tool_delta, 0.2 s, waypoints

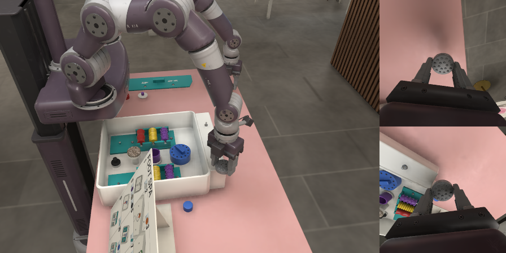R 103 707 629, 1 100 -1, 76 -1 -65, 51. L 178 776 1177, 2 100 0, 96 -1 -29, 50. Base. Camera 1637, 0 66 75, 100 0 0

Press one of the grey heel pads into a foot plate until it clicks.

R510460496502501504490 L474472468501499513490 B500500500
